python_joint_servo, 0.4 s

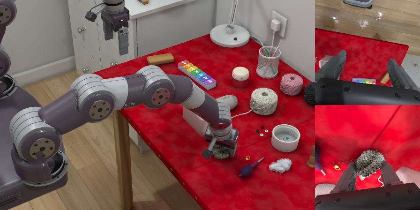R joints 5 69 16 52 31 29 -66, 649 -182 776, 31 22 -92, -59 81 -1, 53. L joints -1 19 10 96 0 55 1, 464 182 1043, 0 0 -100, 0 100 0, 94. Torso joints 700. Camera -157 -1131 1958, 39 67 -63, 86 -51 -1
right.servo_j([0.081, 1.203, 0.285, 0.906, 0.537, 0.499, -1.158])
right.gripper.move(0.053)
left.servo_j([-0.016, 0.332, 0.183, 1.667, 0.000, 0.960, 0.015])
left.gripper.move(0.094)
torso.move(0.700)

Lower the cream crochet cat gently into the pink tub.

right.servo_j([0.077, 1.108, 0.308, 0.982, 0.531, 0.486, -1.127])
right.gripper.move(0.052)
left.servo_j([-0.016, 0.331, 0.183, 1.668, 0.000, 0.959, 0.015])
